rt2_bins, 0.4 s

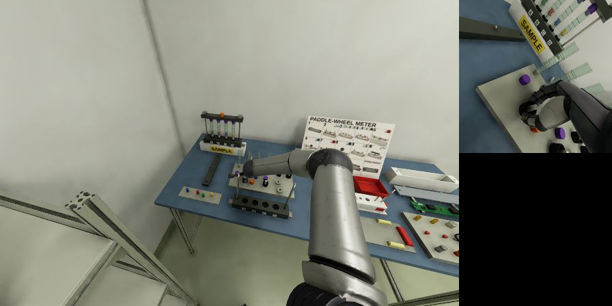R 578 -327 888, 0 0 -100, 89 -47 0, 21, tips 13 22 104, 20 55 105, 5 55 105, -9 34 54. Base. Head -24 40. Camera 129 -37 1508, 70 -31 -64, -41 -91 0

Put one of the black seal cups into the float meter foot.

0 122 130 166 128 128 128 237 128 129 128 128 126 128 128 127 128 128 128 126 128 128 128 128 128
